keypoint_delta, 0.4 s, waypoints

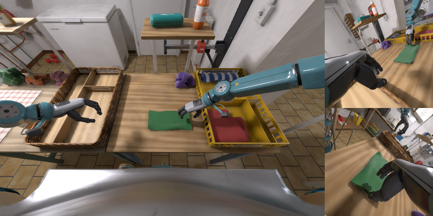R 145 527 283, -4 100 0, -100 -4 1, 57, tips 15 11 124, 21 82 125, 4 83 126. L -294 420 226, 40 92 -2, -50 20 -84, 25, tips 15 -27 124, 21 -67 126, 4 -67 126. Base. Head 0 57. Camera 582, 0 84 54, 100 0 0

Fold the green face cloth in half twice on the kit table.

R497500501506501498493501498t501496500i500504500m500504500 L500500500503499504498501496t500499500i500500500m500501500 B500500500
